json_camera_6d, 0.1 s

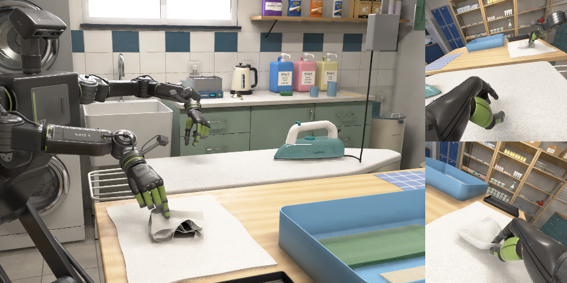R -119 179 1058, 36 93 7, 35 -7 -93, 0, tips 14 39 125, 17 53 126, 6 45 63, -10 43 56, -22 42 51. L -83 4 1622, -26 95 -16, -65 -5 76, 17, tips 15 -24 124, 15 -69 125, 6 -43 74, -10 -40 66, -21 -39 60. Camera 462, 1 -97 -24
{"right": {"position": [-0.119, 0.179, 1.058], "rotation": [0.865, -0.357, 0.353, 0.352, -0.068, -0.933], "gripper": 0.000, "thumb": [0.014, 0.039, 0.125], "index": [0.017, 0.053, 0.126], "middle": [0.006, 0.045, 0.063], "ring": [-0.010, 0.043, 0.056], "little": [-0.022, 0.042, 0.051]}, "left": {"position": [-0.083, 0.004, 1.622], "rotation": [-0.718, -0.300, -0.627, -0.646, -0.047, 0.762], "gripper": 0.017, "thumb": [0.015, -0.024, 0.124], "index": [0.015, -0.069, 0.125], "middle": [0.006, -0.043, 0.074], "ring": [-0.010, -0.040, 0.066], "little": [-0.021, -0.039, 0.060]}}

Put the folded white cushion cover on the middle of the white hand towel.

{"right": {"position": [-0.119, 0.182, 1.060], "rotation": [0.884, -0.345, 0.315, 0.347, 0.032, -0.937], "gripper": 0.000, "thumb": [0.018, 0.068, 0.112], "index": [0.022, 0.025, 0.112], "middle": [0.006, 0.044, 0.063], "ring": [-0.010, 0.043, 0.055], "little": [-0.021, 0.042, 0.051]}, "left": {"position": [-0.083, 0.004, 1.622], "rotation": [-0.718, -0.299, -0.628, -0.646, -0.047, 0.762], "gripper": 0.017, "thumb": [0.015, -0.024, 0.124], "index": [0.015, -0.070, 0.125], "middle": [0.006, -0.043, 0.074], "ring": [-0.010, -0.041, 0.065], "little": [-0.021, -0.039, 0.059]}}
